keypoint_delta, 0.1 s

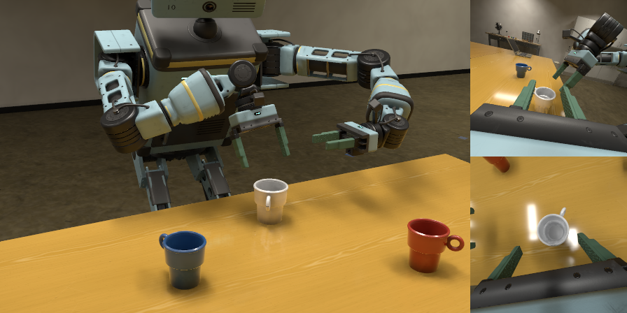R 83 471 1291, 30 89 -36, -85 8 -51, 110. L 225 433 1305, -91 2 -42, -42 1 91, 50. Camera 621, 1 34 94, 100 -2 0

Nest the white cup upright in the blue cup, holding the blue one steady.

R510504507489506477482486488 L506505493499507509494508507
